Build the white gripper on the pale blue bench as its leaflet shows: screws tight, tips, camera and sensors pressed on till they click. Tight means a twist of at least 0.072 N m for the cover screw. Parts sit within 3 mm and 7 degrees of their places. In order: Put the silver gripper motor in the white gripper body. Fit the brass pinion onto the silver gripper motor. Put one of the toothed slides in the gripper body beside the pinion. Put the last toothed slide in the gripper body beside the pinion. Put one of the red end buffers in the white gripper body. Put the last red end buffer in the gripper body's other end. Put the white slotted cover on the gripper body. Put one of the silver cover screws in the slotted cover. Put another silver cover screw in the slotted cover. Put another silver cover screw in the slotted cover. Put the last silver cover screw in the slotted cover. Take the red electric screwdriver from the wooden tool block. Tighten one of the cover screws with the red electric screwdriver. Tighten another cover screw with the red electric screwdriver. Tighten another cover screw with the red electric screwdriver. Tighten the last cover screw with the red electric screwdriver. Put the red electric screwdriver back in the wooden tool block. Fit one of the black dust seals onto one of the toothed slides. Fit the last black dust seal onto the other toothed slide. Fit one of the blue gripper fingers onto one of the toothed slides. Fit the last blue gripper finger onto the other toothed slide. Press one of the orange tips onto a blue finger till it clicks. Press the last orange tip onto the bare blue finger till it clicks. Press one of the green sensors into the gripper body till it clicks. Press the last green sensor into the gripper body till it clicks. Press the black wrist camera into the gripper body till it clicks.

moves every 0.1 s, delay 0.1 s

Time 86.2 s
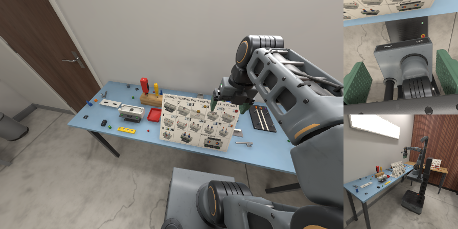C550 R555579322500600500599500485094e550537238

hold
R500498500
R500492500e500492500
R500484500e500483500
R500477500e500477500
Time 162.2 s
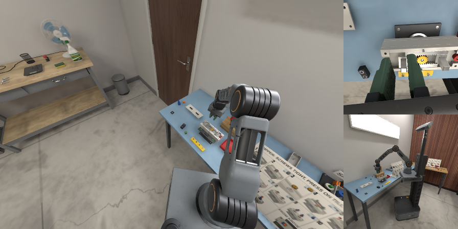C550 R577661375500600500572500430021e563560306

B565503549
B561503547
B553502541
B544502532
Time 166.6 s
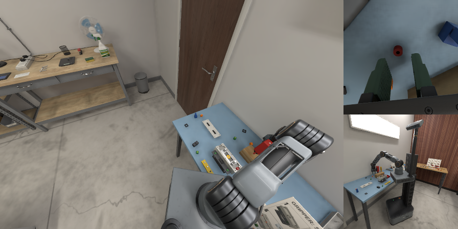C550 R663692331499600500493500400032e611585295

hold
hold
R505505501
R510510501
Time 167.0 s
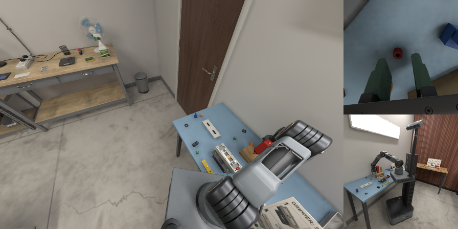C550 R664693331500600500493500400032e611586296

R512512501
R510510500
R505506500
hold
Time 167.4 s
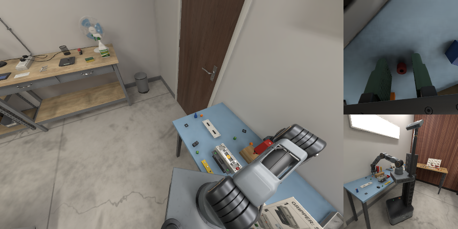C550 R668697332500600500493500400032e614592296

R500500500
R500500500500500500468
hold
hold
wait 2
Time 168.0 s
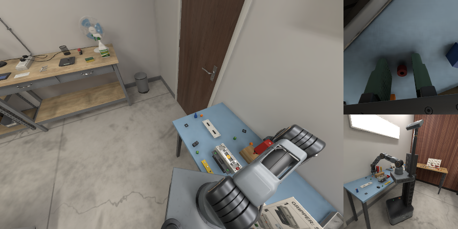C550 R668697332499600500493500400028e614593296

hold
hold
hold
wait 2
R500485500
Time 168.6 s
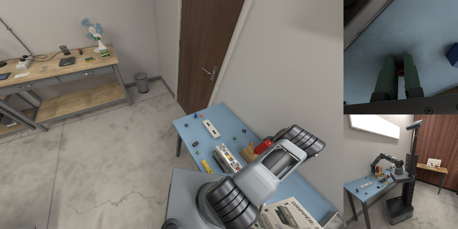C550 R668697332500600500493500400013e614593296

R500468500
R500453500
R500448500
R500445500
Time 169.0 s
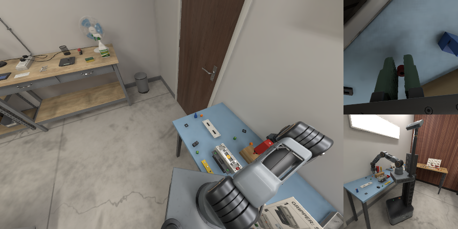C550 R668686332500600501493501400013e612585294

R499445500
R499444500
R500445501
R500445500
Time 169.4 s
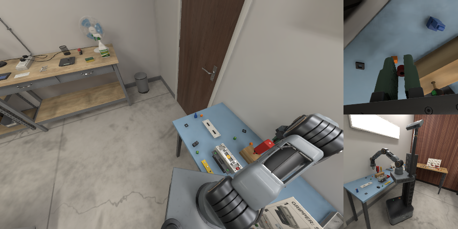C550 R668663332500600501493501400013e606572291

R500445499
R498444498
R494448497
R479462491
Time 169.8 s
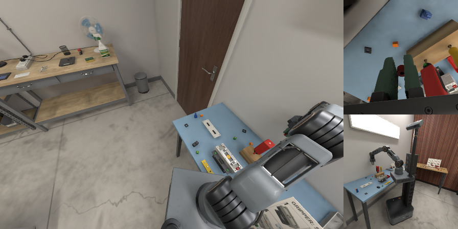C550 R668640331500600501493501400013e600563287

R463479485500499500500
R451495486500496500500
R447506492499494500500
R446513498499491501500
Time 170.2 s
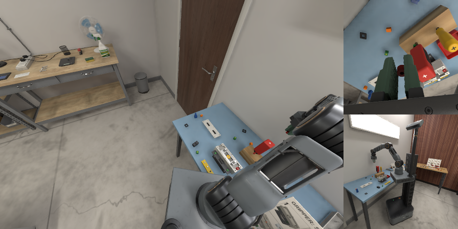C550 R655629327500600501495501400013e589551281

R446515502500489501500
R446515503500488501500
R446516504500488500500
R446516505500489500500
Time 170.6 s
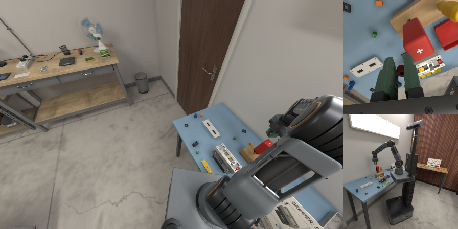C550 R632635326500600500509500400013e577544277

R447516505500489501500
R447516505500488501500
R447516505500488501500
R447516504500489501500
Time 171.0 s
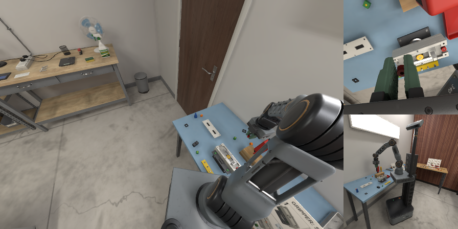C550 R610642328500600500526500403013e568541276

R449519503500489501500
R458529503501491501500
R469540503501493501500
R483548502
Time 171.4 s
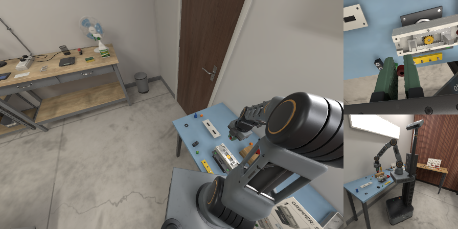C550 R590650329500600500540500408013e563540277

R493548501500499500500
R499541500
R500530500
R501516500
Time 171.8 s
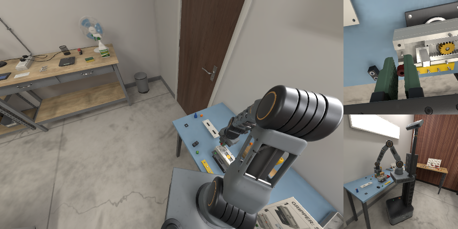C550 R585669330499600500543500410013e567547290

hold
hold
hold
R500505500
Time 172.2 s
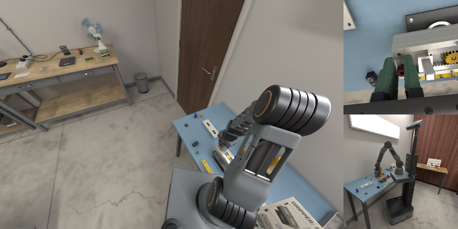C550 R585673330499600500543501410013e569549294

R501509500
R501508500
hold
hold
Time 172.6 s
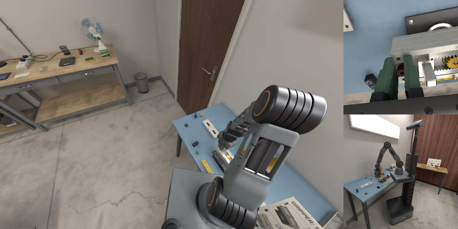C550 R585676330499600500543500410013e570550295

hold
R500500500500500500514
R500500500500500500508
hold
hold
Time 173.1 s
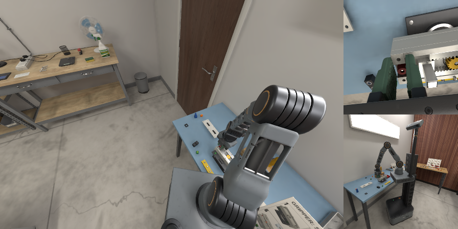C550 R585676330499600500543500410021e570550296

hold
hold
hold
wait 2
R500485500
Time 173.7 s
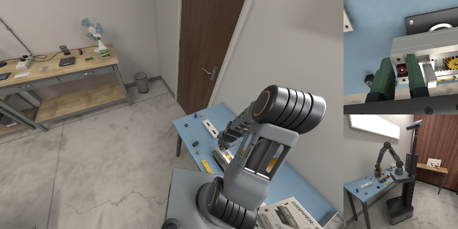C550 R585676330499600500543500410021e570550296

R500471502500498500540
R499472511500489500540
R499485522500479500540
R500500532500471500540
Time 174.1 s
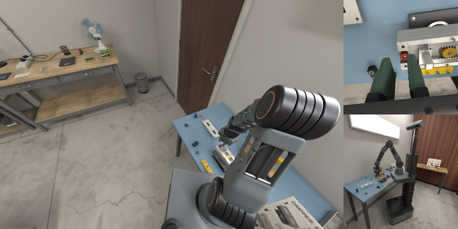C550 R585667333499600500552501415021e567546291

R499511535500467500540
R499517536500465500540
R499518537500464500540
R498517537500464500534
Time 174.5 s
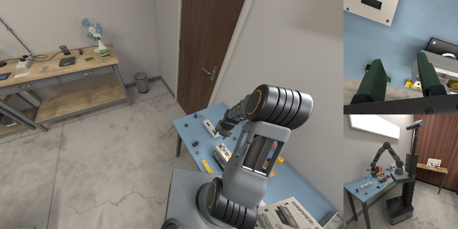C550 R584671347499600500585500448050e567552299

R498517536500465500500
R499517536501466500500
R499517536501465500500
R498518536501465500500
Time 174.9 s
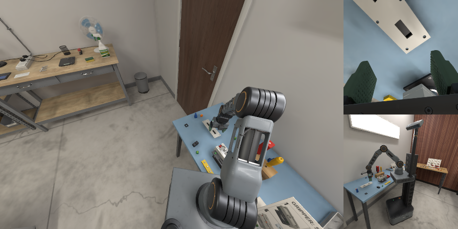C550 R584679362499600499600500496080e568562310

R498519534501467499500
R499522526501475499500
R500523517501484500500
R501516507500493500500
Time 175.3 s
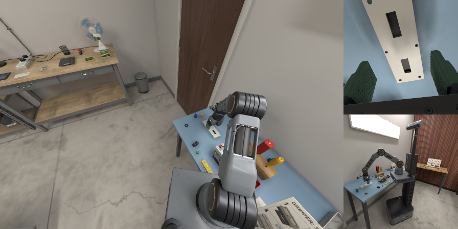C550 R583687374500600500593500537080e568573319

R501506502
R500500500
hold
R500501500
R500507499
